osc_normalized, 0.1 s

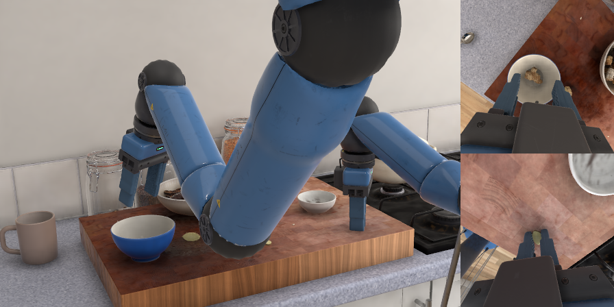R 584 -152 71, 0 0 -100, 77 -64 0, 14. L 661 271 185, 30 17 -94, 50 -87 0, 55. Camera -426 534 558, 89 -37 -27, -39 -92 -4

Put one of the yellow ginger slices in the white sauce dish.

[0.062, 0.004, 0.081, 0.011, -0.040, 0.000, 1.00, 0.000, 0.000, 0.000, 0.000, 0.000, 0.000, -0.17]
